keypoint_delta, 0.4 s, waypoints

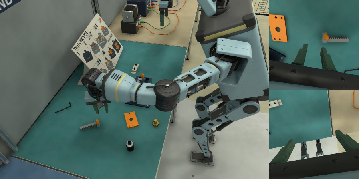R 137 624 1226, 0 100 0, 30 0 95, 110. L -214 785 657, 1 100 1, -100 1 -9, 35. Base. Camera 880, -5 70 71, 100 7 0

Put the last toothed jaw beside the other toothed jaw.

R500500500500500501500500501 L475512471500500485495501511 B500500500
